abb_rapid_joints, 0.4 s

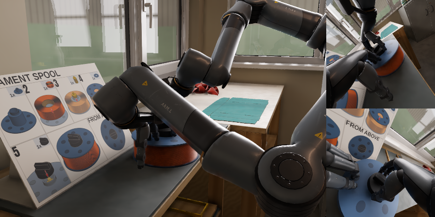R joints 114 25 -109 103 79 -77 135, 547 61 93, 1 0 -100, 84 -54 1, 59, tips 16 5 124, 27 81 124, 6 80 125, -14 43 56. L joints 23 47 -9 103 97 -82 -49, 543 195 73, 1 -26 -96, -17 95 -26, 96, tips 17 13 122, 29 -106 123, 6 -108 124, -18 -107 121. Torso joints 573. Camera 212 872 361, 38 -90 -23, -92 -39 -1
T_ROB_R: MoveAbsJ [114.1,25.1,-108.8,103.3,79.2,-77.0,134.5], vmax, fine, tool0;
T_ROB_R: g_MoveTo 59.1;
T_ROB_R: Set_thumb [16.1,5.4,123.7];
T_ROB_R: Set_index [26.7,81.5,124.3];
T_ROB_R: Set_middle [5.6,80.5,124.9];
T_ROB_R: Set_ring [-13.6,43.2,56.2];
T_ROB_L: MoveAbsJ [23.5,47.3,-8.8,103.0,96.9,-81.8,-48.8], vmax, fine, tool0;
T_ROB_L: g_MoveTo 96.0;
T_ROB_L: Set_thumb [16.5,12.8,121.6];
T_ROB_L: Set_index [29.1,-106.3,123.4];
T_ROB_L: Set_middle [5.6,-108.3,123.8];
T_ROB_L: Set_ring [-18.0,-107.0,121.4];
Set_torso [573.3];

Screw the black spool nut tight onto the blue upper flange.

T_ROB_R: MoveAbsJ [113.7,24.5,-108.3,102.1,80.9,-78.2,135.8], vmax, fine, tool0;
T_ROB_R: g_MoveTo 44.3;
T_ROB_R: Set_thumb [21.7,40.1,118.8];
T_ROB_R: Set_index [25.7,64.9,121.9];
T_ROB_R: Set_middle [4.6,64.4,120.8];
T_ROB_R: Set_ring [-13.4,42.8,56.6];
T_ROB_L: MoveAbsJ [23.7,47.3,-9.3,102.8,96.5,-81.9,-48.4], vmax, fine, tool0;
T_ROB_L: Set_thumb [16.6,12.5,121.6];
T_ROB_L: Set_index [28.8,-105.8,123.3];
T_ROB_L: Set_middle [5.6,-104.4,125.2];
T_ROB_L: Set_ring [-18.0,-106.2,121.2];
